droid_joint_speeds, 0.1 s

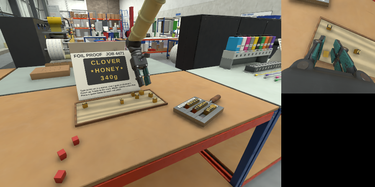R joints 119 12 2 76 -8 -76 5, 760 -329 948, -54 8 -83, 14 99 0, 28. Torso joints 707. Base. Camera 225 105 1210, 72 -55 -43, -61 -80 0

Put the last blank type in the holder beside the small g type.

[-0.07, -0.06, -0.01, -0.07, -0.05, 0.00, -0.02, 0.75, 0.000, 0.000, 0.000, 0.00]
